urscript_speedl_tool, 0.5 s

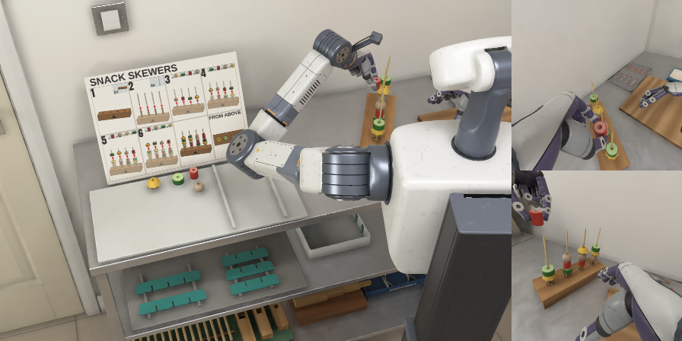R 497 1108 1365, -48 88 -2, -30 -14 94, 96, tips 15 -12 123, 21 106 124, 4 106 125, -13 107 122, -28 104 102. L 303 1012 1387, 49 86 -10, -21 1 -98, 8, tips 15 -31 124, 15 -64 125, 7 -44 64, -10 -42 58, -22 -41 52. Base. Camera 1261, -1 69 72, 100 1 0

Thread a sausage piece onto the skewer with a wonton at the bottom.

speedl(in_tool([0.000, 0.000, 0.000, 0.00, 0.00, 0.00]), a=5) # right
rq_move(0) # right
set_thumb([0.000, 0.000, 0.000]) # right
set_index([0.000, 0.000, 0.000]) # right
set_middle([0.000, 0.000, 0.000]) # right
set_ring([0.000, 0.000, 0.000]) # right
set_little([0.000, 0.000, 0.000]) # right
speedl(in_tool([0.031, -0.002, 0.021, 0.00, 0.00, 0.00]), a=5) # left
rq_move(255) # left
set_thumb([0.000, 0.000, 0.000]) # left
set_index([0.000, 0.000, 0.000]) # left
set_middle([0.000, 0.000, 0.000]) # left
set_ring([0.000, 0.000, 0.000]) # left
set_little([0.000, 0.000, 0.000]) # left
set_base([0.000, 0.000, 0.000])
